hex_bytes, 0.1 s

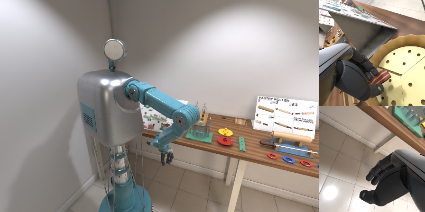R 35 727 798, -12 98 -13, 67 18 72, 24, tips 15 27 125, 21 67 126, 4 67 125. L -287 653 1428, 1 100 0, -91 1 42, 19, tips 15 -28 124, 21 -63 125, 4 -63 125. Base. Camera 1585, 0 38 92, 100 1 0

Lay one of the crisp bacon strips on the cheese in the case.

800800800800800800BF48008008008008008008008008008088018958008087F0F43800800800800800800800800800800800800
